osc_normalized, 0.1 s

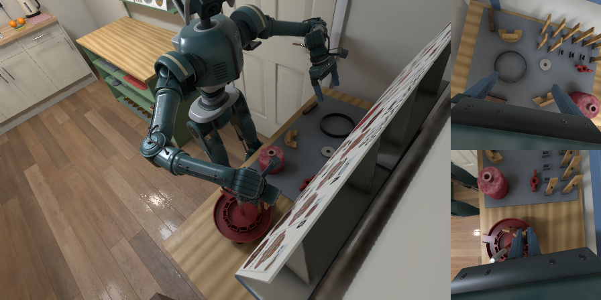R 534 -316 1040, -5 42 -90, 99 12 0, 9. L 462 200 1063, 42 -1 -91, -3 -100 0, 110. Base. Camera 758 -596 1701, -52 38 -76, 73 67 -16

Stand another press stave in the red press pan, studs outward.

[-0.032, -0.064, -0.061, -0.011, 0.002, 0.056, 0.99, 0.000, 0.000, 0.000, 0.000, 0.000, 0.000, -1.00, 0.000, 0.000, 0.000]
